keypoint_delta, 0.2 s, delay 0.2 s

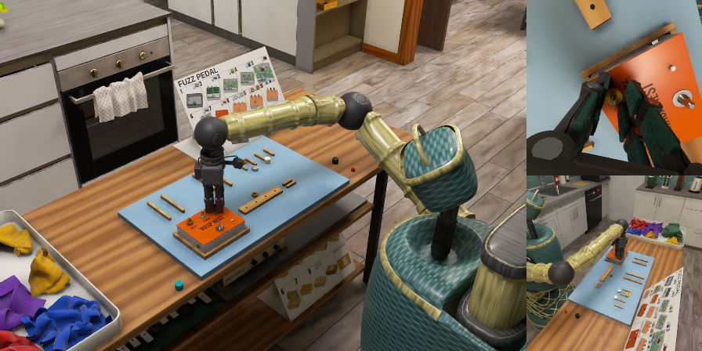R -137 997 1315, 0 100 0, 0 0 -100, 22. Base. Camera 1080, 0 57 83, 100 0 0

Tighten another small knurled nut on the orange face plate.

R500501500491500485507500513 B500500500
